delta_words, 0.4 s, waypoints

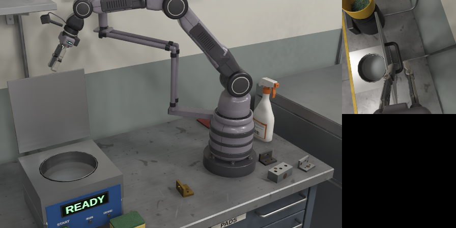R -361 473 1341, -48 86 -16, -51 -12 85, 17. Camera 919, 1 43 90, 100 -1 0

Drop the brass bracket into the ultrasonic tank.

R right 53 up 18 near 28 tipaway 1 cw 1 tipright 4
